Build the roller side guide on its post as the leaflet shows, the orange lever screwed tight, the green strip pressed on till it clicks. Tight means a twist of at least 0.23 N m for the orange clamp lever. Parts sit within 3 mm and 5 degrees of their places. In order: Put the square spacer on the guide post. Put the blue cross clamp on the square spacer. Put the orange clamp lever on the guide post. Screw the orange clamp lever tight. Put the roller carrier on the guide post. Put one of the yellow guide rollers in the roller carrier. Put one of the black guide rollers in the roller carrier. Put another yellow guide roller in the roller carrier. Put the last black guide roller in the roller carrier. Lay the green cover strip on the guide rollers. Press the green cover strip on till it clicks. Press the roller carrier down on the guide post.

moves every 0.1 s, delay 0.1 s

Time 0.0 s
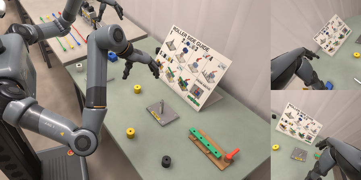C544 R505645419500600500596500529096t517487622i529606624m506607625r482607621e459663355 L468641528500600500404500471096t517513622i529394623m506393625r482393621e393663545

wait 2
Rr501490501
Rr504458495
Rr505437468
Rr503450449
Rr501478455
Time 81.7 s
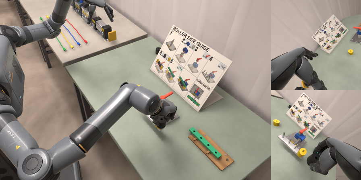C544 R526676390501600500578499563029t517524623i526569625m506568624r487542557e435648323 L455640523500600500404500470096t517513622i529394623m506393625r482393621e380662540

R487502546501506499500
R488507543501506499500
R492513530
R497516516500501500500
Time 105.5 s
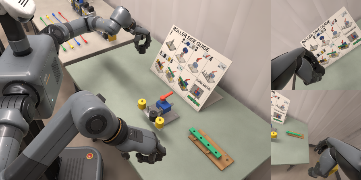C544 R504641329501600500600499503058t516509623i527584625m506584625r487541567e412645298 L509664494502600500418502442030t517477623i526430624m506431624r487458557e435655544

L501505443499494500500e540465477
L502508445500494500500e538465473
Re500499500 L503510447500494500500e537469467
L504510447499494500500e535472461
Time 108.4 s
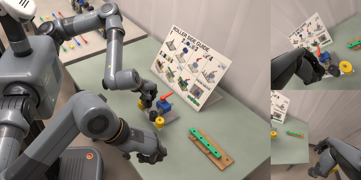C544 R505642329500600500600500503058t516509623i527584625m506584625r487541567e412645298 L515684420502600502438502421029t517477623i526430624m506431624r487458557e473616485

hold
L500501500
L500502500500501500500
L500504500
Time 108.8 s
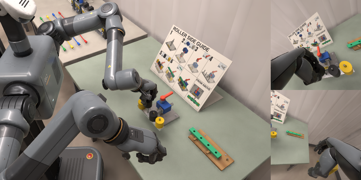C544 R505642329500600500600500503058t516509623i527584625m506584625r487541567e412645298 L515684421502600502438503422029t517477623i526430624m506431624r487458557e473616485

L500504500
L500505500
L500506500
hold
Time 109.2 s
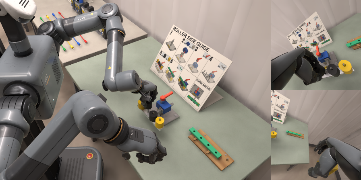C544 R505642329500600500600500503058t516509623i527584625m506584625r487541567e412645298 L515686420502600502438502422029t517477623i526430624m506431624r487458557e474617484

hold
hold
hold
L500508500
L500516500
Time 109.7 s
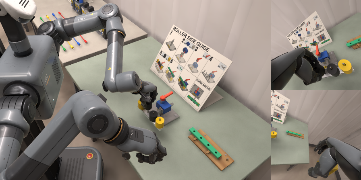C544 R505642329500600500600500503058t516509623i527584625m506584625r487541567e412645298 L515687420502600502438503422029t517477623i526430624m506431624r487458557e474617484

L500520500
L500518500
L500514501
L500508501
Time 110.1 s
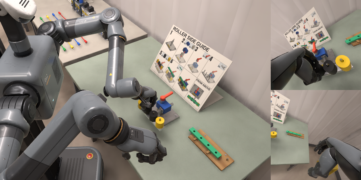C544 R505642329500600500600500503058t516509623i527584625m506584625r487541567e412645298 L515695421502600502438503422029t517477623i526430624m506431624r487458557e475621483

L500504501
hold
hold
L500499500
R502502502500499500500 Lt501491498i500505499m500505498r500499499
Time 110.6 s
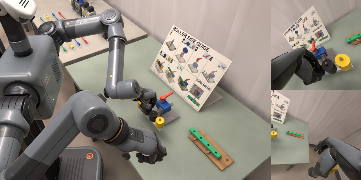C544 R505642329500600500600500503058t516509623i527584625m506584625r487541567e412645298 L515697421502600502438502422029t517477623i526430624m506431624r487458557e475623484

R515512511500497500500 L500500500t500497500i500502500m500502500r500500499
R528524522500494500500 L500501500t500501500i500499500m500499500r500501500
R534529527500493500500 Lt500501500i500499500m500498500r500501501
R534529528500493500500t501503500i500498500m500498500 Lt500501500i500498500m500498500
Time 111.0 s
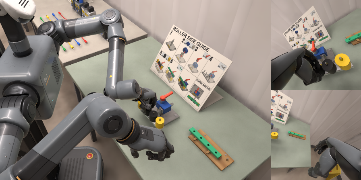C544 R513649335499600500600501509058t516509623i527584625m506584625r487541567e414641298 L515697421502600502438503422032t516479623i526429625m506430625r487458557e475623483

R532527525501494499500t501505500e525495505 L499495501t500502500i500497500m500498500
R531527525501494498500t500502500e536525506 L499489501t500505500i501494500m500494500r500500501
R534529528501492499500 L500475502t500511500i501489500m500488500r500501505
R535529530500492499500 L501459506500501500500m500489500r500502506e493477511
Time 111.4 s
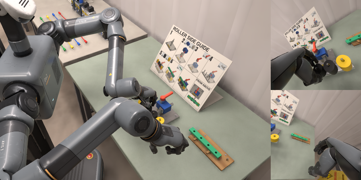C544 R526661346499600500598501519053t517513623i527582625m506582625r487541567e424638300 L515694421502600502437503422041t516482623i526424625m506425624r487458558e475622484

R534528532500493499500 L503452517500505500500r500501506e489473523
R532528533500493499500t500502500i500498500m500498500 L504454528500508500500i500498500r500500504e486476534
R533529532500492499500t500503500i500499500m500499500 L506456534500509501500i500499500r500500503e484479539
R534530530500492499500t500501500i500499500m500499500 L508458534500509501500e482482538
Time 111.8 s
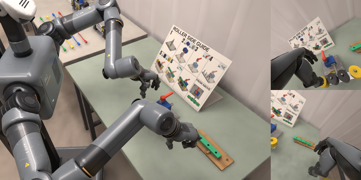C544 R541673359499600500596501530052t517513623i527581625m506581625r487541567e442650307 L516674429502600501431503428057t516490623i527417625m506416624r487460565e470612493

R535531529500493499500t500502500i500499500m500498500 L507459532500509501500e480485536
R534531529500493499500t501507500i500496500m500496500r500500498 L506460531500510500500e479488534
R534530529500493499500t500501500i500499500m500499500r500499500 L506459532500510500500e477489532
R534530528500493499500t500500501i500499500m500499500 L506458535500509500500e476491530
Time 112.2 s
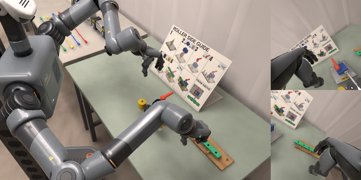C544 R556686371499600500592501540044t517517623i526579625m506578625r487541566e455658319 L520656443502600500421502438058t516490623i527416625m506416624r487460566e462605510

R534530529500493499500t500501500i500498500m500498500r500500501 L505459534500509501500e476493527
R535530529500493499500t500501500i500499500m500499500 L505460533500509501500e477494524
R533531527500493499500t500500499i500499500m500499500 L502462535500510500500e475496525
R529532524500493498500t500499500 L496466539500511500500
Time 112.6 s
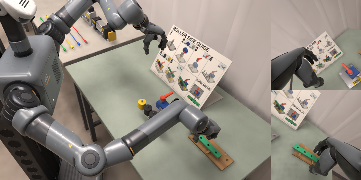C544 R571699383499600500587501549043t517518624i526577625m506577625r487540567e467661335 L522638458501600500413501450058t516490623i527416625m506416624r487460566e452602522

R519530517500495498500 L488473543500512500500
R509526510 L480480546500513500500
R503516504 L473488545500514501500
L469493543500513501500
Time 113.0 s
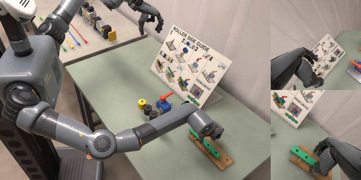C544 R578711389499600500584501554044t517517623i526577625m506577625r487540567e473662349 L516628477501600500405501467058t516490623i527416625m506416624r487460566e436603535

L467497542500513501500
L466500542500513501500
L466501541500513501500
L467501539500512501500
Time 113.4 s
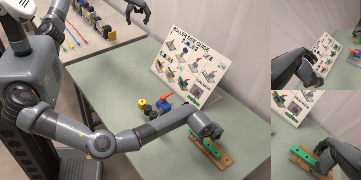C544 R578712389500600500584500554044t517517624i526577625m506577625r487540567e473663350 L502627496501600499401501487058t516490623i527416625m506416624r487460566e413609546

L478500525500508501500
L492500509
hold
R501502499
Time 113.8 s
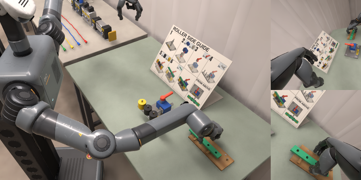C544 R578712389500600500584500554044t517517624i526577625m506577625r487540567e473663350 L494627504500600499400500497058t516491623i527416625m506416624r487460566e397614548

L500500500500500500500
hold
L499500500
R499499500
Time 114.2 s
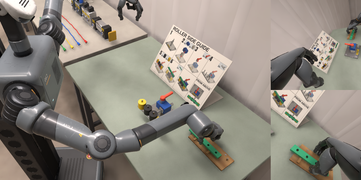C544 R578712389500600500584500554044t517517624i526577625m506577625r487540567e473663350 L494627504500600499400500497058t516491623i527416625m506416624r487460566e397614548

L501500499
hold
hold
R500504501
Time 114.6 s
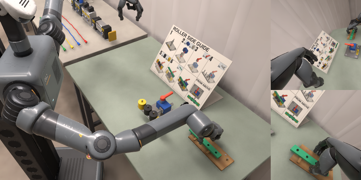C544 R578712389500600500584500554044t517517624i526577625m506577625r487540567e473663349 L494627504500600499400500497058t516491623i527416625m506416624r487460566e397614548

R500509501
R500511501
R500511500501500500500t500503500i500497500m500497500
R500508500t500508500i499491500m500492500
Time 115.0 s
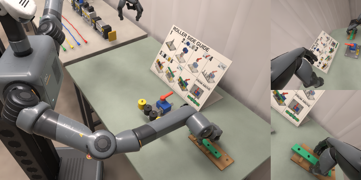C544 R578715390500600500584500554044t517517624i526577625m506577625r487540567e473664350 L494627504500600499400500497058t516491623i527416625m506416624r487460566e397614548

R499505500t500512500i499488500m500488500
R499502501t500511500i499487500m500488500
Rt500510500i499494500m500495500
Rt500498500i500498500
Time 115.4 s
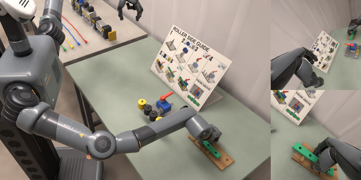C544 R578717390500600501584499554021t517527624i525565625m506565625r487540567e473665351 L494627504500600499400500497058t516491623i527416625m506416624r487460566e397614548

Rt501507497i500495498m500496498r500500499
R500499500t502516495i499491497m500491497r500500497
R500496500t502523492i499489496m500489495
R500491500r500500497
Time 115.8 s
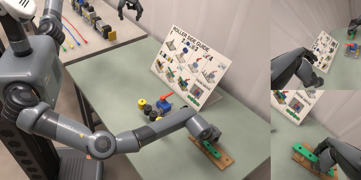C544 R578717390500600501584500554019t517528623i525563625m506563624r487540565e473665351 L494627504500600499400500497058t516491623i527416625m506416624r487460566e397614548

R500487499t502523493i499488497m500489496r500500497
R500485499i499488496r500500497
R500485500r500500497
R500491500
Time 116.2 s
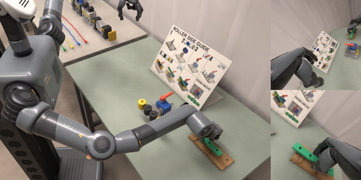C544 R578712390500600501584499554018t516529623i525563625m506564625r487540561e473664350 L494627504500600499400500497058t516491623i527416625m506416624r487460566e397614548

R500497500r500501497
hold
hold
Rm500489495r500501498
hold
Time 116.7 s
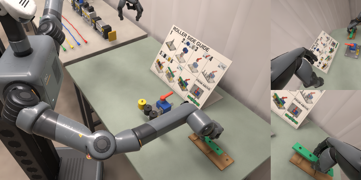C544 R578710390500600501584499554018t516528623i525563625m506563625r487541558e473663349 L494627504500600499400500497058t516491623i527416625m506416624r487460566e397614548

R500501499
hold
hold
hold
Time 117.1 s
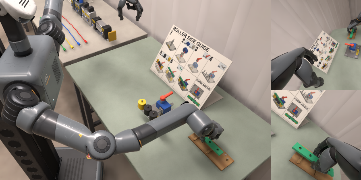C544 R578711389500600501584499554018t516528623i525563625m506563624r486542556e473663349 L494627504500600499400500497058t516491623i527416625m506416624r487460566e397614548

R485487507
R469475515
R459473518
R455477520e484502471
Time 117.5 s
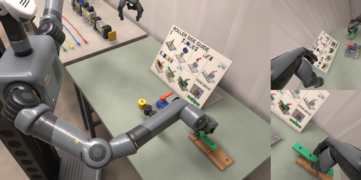C544 R570704394501600501584499554018t516528623i525563624m506563624r486542556e470664343 L494627504500600499400500497058t516490623i527416625m506416624r487460566e397614548

R455480521500499500500
R455481521
R455480520
R454479520
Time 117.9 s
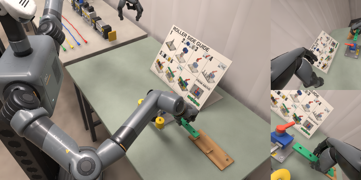C544 R550695403502600501584498555018t516528623i525563624m506563624r486542556e463666332 L494627504500600499400500497058t516491623i527416625m506416624r487460566e397614548

R454480520t504523492r500501500
R454482520500500500500
R455482519
R457484518
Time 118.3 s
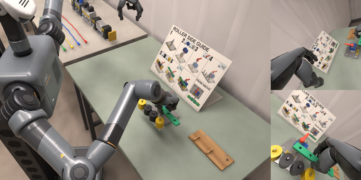C544 R531687411502600501584498555018t517529623i525563625m506563624r486543556e459666327 L494627504500600499400500497058t516491623i527416625m506416624r487460566e397614548

R467495514
R478507510
R489510505
R497507501
